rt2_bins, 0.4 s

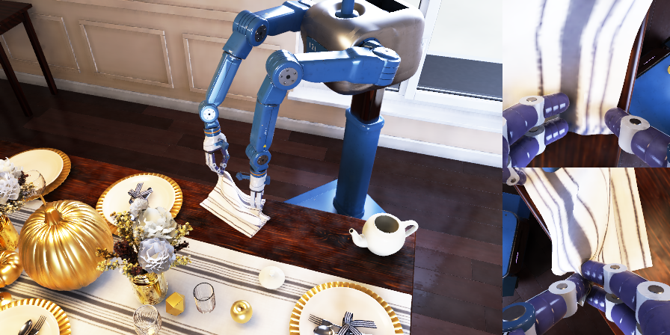R 590 7 116, 1 30 -95, 97 24 9, 0, tips 0 -6 147, 12 5 148, -12 6 148. L 495 139 17, 0 1 -100, -67 -74 -1, 28, tips 0 23 145, 12 -22 146, -12 -22 146. Camera 1003 1125 1220, -32 -66 -68, -89 46 -2

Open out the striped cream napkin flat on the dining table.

0 128 128 128 128 128 128 255 128 128 128 128 128 128 128 128 128 128 128 128 128 128 128 214 128 124 128 128 131 128 128 132 127
